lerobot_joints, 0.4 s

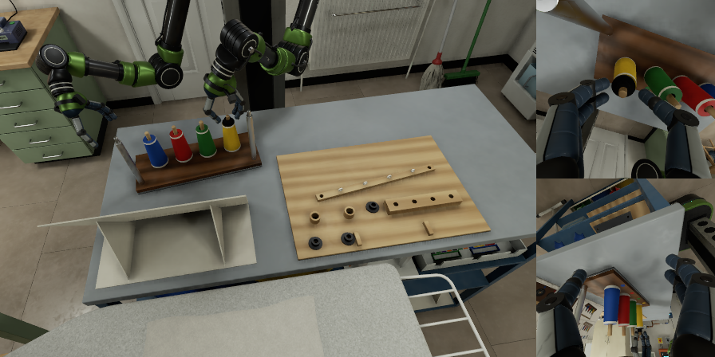R joints 70 21 103 46 -104 159, 346 -602 96, 14 39 -91, -94 33 0, 110, tips 0 -65 146, 12 62 147, -12 63 147. L joints -44 31 102 20 -98 157, 459 -198 161, 0 0 -100, 23 -97 -1, 40, tips 0 27 145, 12 -30 147, -12 -31 147. Torso joints 597. Base. Camera 1207 -209 813, -59 10 -80, 21 98 -4
{"right_j1.pos": 69.6, "right_j2.pos": 20.5, "right_j3.pos": 103.2, "right_j4.pos": 46.3, "right_j5.pos": -104.0, "right_j6.pos": 158.8, "right_grip.pos": 87, "right_thumb_x.pos": 0.0, "right_thumb_y.pos": -64.7, "right_thumb_z.pos": 146.0, "right_index_x.pos": 11.5, "right_index_y.pos": 62.3, "right_index_z.pos": 147.1, "right_middle_x.pos": -11.5, "right_middle_y.pos": 62.9, "right_middle_z.pos": 146.8, "left_j1.pos": -44.0, "left_j2.pos": 31.3, "left_j3.pos": 102.0, "left_j4.pos": 20.4, "left_j5.pos": -97.8, "left_j6.pos": 156.8, "left_grip.pos": 32, "left_thumb_x.pos": 0.0, "left_thumb_y.pos": 26.8, "left_thumb_z.pos": 145.5, "left_index_x.pos": 11.5, "left_index_y.pos": -30.0, "left_index_z.pos": 147.4, "left_middle_x.pos": -11.5, "left_middle_y.pos": -30.8, "left_middle_z.pos": 147.3, "t1.pos": 597.3, "forward.pos": 0.0, "left.pos": 0.0, "turn_left.pos": 0.0}

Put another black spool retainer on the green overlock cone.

{"right_j1.pos": 69.6, "right_j2.pos": 20.5, "right_j3.pos": 103.2, "right_j4.pos": 46.3, "right_j5.pos": -104.0, "right_j6.pos": 158.8, "right_grip.pos": 87, "right_thumb_x.pos": 0.0, "right_thumb_y.pos": -64.6, "right_thumb_z.pos": 146.1, "right_index_x.pos": 11.5, "right_index_y.pos": 62.7, "right_index_z.pos": 147.0, "right_middle_x.pos": -11.5, "right_middle_y.pos": 63.3, "right_middle_z.pos": 146.7, "left_j1.pos": -43.0, "left_j2.pos": 32.6, "left_j3.pos": 105.6, "left_j4.pos": 20.6, "left_j5.pos": -102.2, "left_j6.pos": 157.7, "left_grip.pos": 29, "left_thumb_x.pos": 0.0, "left_thumb_y.pos": 26.7, "left_thumb_z.pos": 145.4, "left_index_x.pos": 11.5, "left_index_y.pos": -26.0, "left_index_z.pos": 146.4, "left_middle_x.pos": -11.5, "left_middle_y.pos": -25.8, "left_middle_z.pos": 146.3, "t1.pos": 597.4, "forward.pos": 0.0, "left.pos": 0.0, "turn_left.pos": 0.0}
